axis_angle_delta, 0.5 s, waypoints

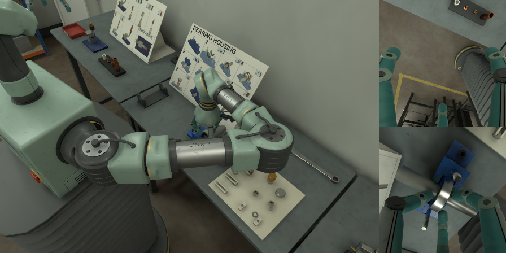R 420 -243 77, 4 -1 -100, -98 20 -4, 37, tips 0 -27 147, 23 13 146, -23 13 147. L 379 555 324, 0 0 -100, 65 -76 0, 142, tips 0 82 147, 71 -41 147, -71 -41 147. Base. Camera -93 -565 792, 52 41 -75, 62 -78 0

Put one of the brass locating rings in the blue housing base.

right position: 0.8 -4.2 5.4; rotation: 0.43 0.90 -0.05 0.8; gripper: 3.8; thumb: 0.0 0.0 0.0; index: -0.1 0.0 0.0; middle: 0.0 0.0 0.0
left position: 0.0 0.0 0.0
base: 0.0 0.0 0.0
